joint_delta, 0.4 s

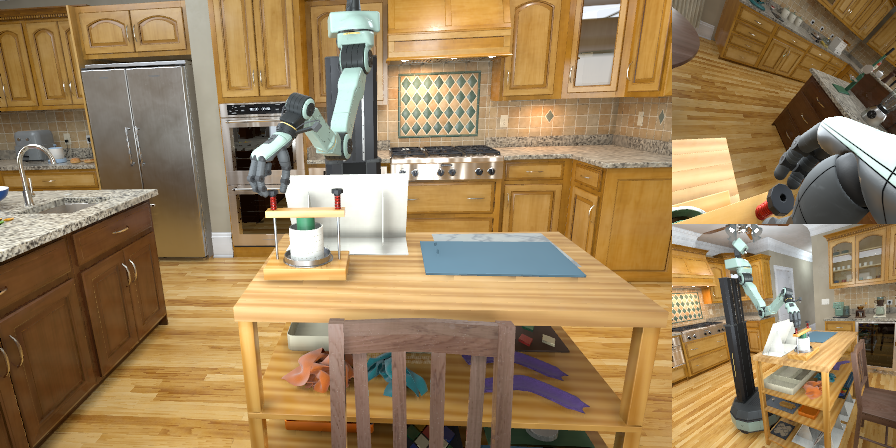R joints 25 33 89 -19 -89 27, 675 -330 258, 1 0 -100, 54 -84 0, 44, tips 19 25 148, 30 88 150, 8 88 150, -14 48 76. Torso joints 842. Base. Camera 1943 -246 496, -96 7 -27, 9 100 -3

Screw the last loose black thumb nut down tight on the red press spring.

R518531509507460469513t500492500i500508500m500508500r500500504 B500500500
